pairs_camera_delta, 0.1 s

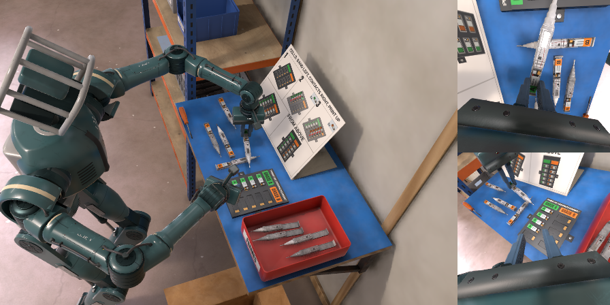R 8 104 1499, 28 -12 95, 90 37 -22, 36. L 64 -72 1714, -6 61 79, -100 2 -9, 16. Base. Camera 1378, 6 -62 -79

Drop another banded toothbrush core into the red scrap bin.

R: position x=+1 y=-1 z=+2 | L: position x=-1 y=+30 z=-34 rotation rx=-0.5 ry=+4.9 rz=+6.3 grip=-15 | base forward=+0 left=+0 turn_left=+0.0
